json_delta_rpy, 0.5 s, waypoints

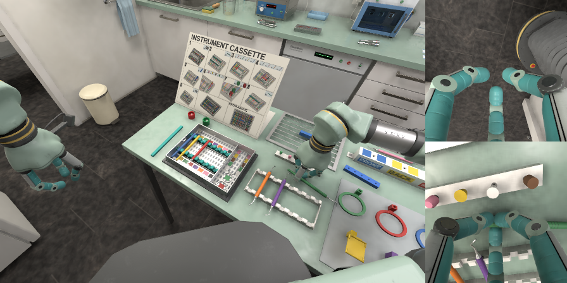R 376 -368 11, 0 0 -100, -100 -5 0, 7, tips 0 -12 145, 7 2 146, -13 7 147. L 419 290 144, 0 0 -100, -4 -100 0, 20, tips 0 18 146, 16 -9 147, -15 -9 147. Base. Head -11 49. Camera 102 -16 564, 65 -13 -75, -20 -98 0

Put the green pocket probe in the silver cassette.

{"right": {"position": {"x": 4.5, "y": 1.0, "z": 1.7}, "rotation": {"roll": 0.0, "pitch": -0.1, "yaw": 1.8}, "grip": 0.00, "thumb": {"thumb_x": 0.0, "thumb_y": 0.6, "thumb_z": -0.3}, "index": {"index_x": -3.3, "index_y": -0.2, "index_z": -1.5}, "middle": {"middle_x": 4.4, "middle_y": -2.2, "middle_z": -1.7}}, "left": {"position": {"x": -0.2, "y": 0.2, "z": 0.0}, "thumb": {"thumb_x": 0.0, "thumb_y": 0.9, "thumb_z": 0.6}, "index": {"index_x": -0.7, "index_y": 0.3, "index_z": -0.4}, "middle": {"middle_x": -0.1, "middle_y": 0.0, "middle_z": 0.0}}}
